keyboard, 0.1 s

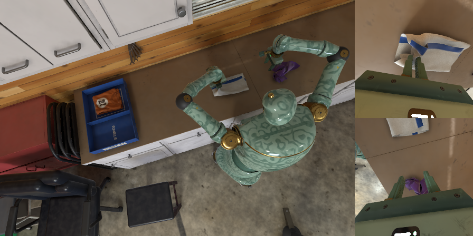R 472 1081 701, 0 100 1, -28 -1 96, 50. L 161 1186 620, 21 97 8, 92 -23 32, 9. Base. Camera 1246, -10 94 32, 99 11 0

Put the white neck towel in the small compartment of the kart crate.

L> a6 r5 s6 q1 l1 x4
